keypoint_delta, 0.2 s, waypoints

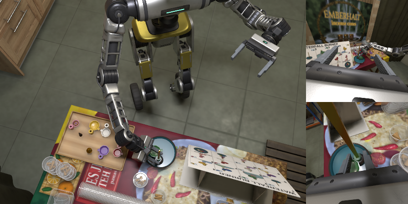R 27 1292 252, 69 67 -27, -36 0 -93, 34. L 359 942 535, -68 13 -73, -71 13 69, 110. Camera 2070, 0 93 38, 100 0 0

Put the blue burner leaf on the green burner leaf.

R499497501499500498498500499 L500500500
